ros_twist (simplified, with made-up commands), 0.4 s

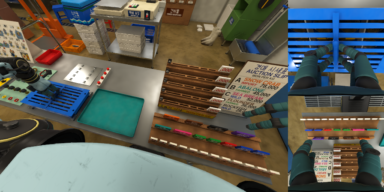R 283 -311 313, 0 0 -100, 0 100 0, 112, tips 19 -66 131, 19 66 131, -19 66 131, -19 -66 131. L 303 644 76, -1 2 -100, -1 -100 -2, 7, tips 18 11 130, 19 -12 131, -19 -12 131, -19 12 131. Base. Camera 125 19 573, 52 14 -84, 25 -97 0

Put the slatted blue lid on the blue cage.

right_twist: {linear: {x: 0.000, y: 0.000, z: 0.000}, angular: {x: 0.00, y: 0.00, z: 0.00}}
right_gripper: {position: 0.112}
right_thumb: {thumb_x: 0.000, thumb_y: 0.000, thumb_z: 0.000}
right_index: {index_x: 0.000, index_y: 0.000, index_z: 0.000}
right_middle: {middle_x: 0.000, middle_y: 0.000, middle_z: 0.000}
right_ring: {ring_x: 0.000, ring_y: 0.000, ring_z: 0.000}
left_twist: {linear: {x: 0.001, y: 0.002, z: 0.001}, angular: {x: 0.00, y: 0.00, z: 0.00}}
left_gripper: {position: 0.012}
left_thumb: {thumb_x: 0.000, thumb_y: 0.057, thumb_z: 0.024}
left_index: {index_x: 0.000, index_y: -0.090, index_z: 0.055}
left_middle: {middle_x: 0.000, middle_y: -0.090, middle_z: 0.052}
left_ring: {ring_x: 0.000, ring_y: 0.089, ring_z: 0.051}
cmd_vel: {linear: {x: 0.000, y: 0.000}, angular: {z: 0.000}}
